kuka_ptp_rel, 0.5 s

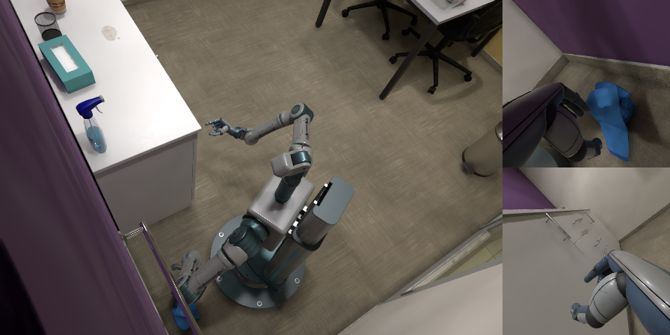R joints 89 68 39 96 -100 63 58, 574 -284 459, 55 83 -6, 83 -55 9, 23, tips 16 19 122, 15 76 123, 6 36 86, -9 31 79, -18 32 70. L joints 34 61 77 96 -105 -87 -142, 190 370 129, 1 0 -100, 71 -71 1, 50, tips 15 -15 122, 21 -80 123, 4 -80 123, -13 -81 119, -28 -82 106. Torso joints 388. Camera -8 662 2075, 15 -48 -87, -83 -54 15

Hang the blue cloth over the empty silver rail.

R: GRIP(22.1)
L: PTP_REL {A1 -0.30, A2 -2.13, A3 -0.49, A4 -2.76, A5 -0.16, A6 1.00, A7 -0.90}
L: GRIP(46.5)
L: SET_thumb({thumb_x 0.4, thumb_y -3.8, thumb_z -0.5})
L: SET_index({index_x 0.0, index_y 2.3, index_z 0.0})
L: SET_middle({middle_x 0.0, middle_y 1.4, middle_z 0.0})
L: SET_ring({ring_x 0.0, ring_y 2.5, ring_z 0.0})
L: SET_little({little_x 0.3, little_y 1.0, little_z 0.2})
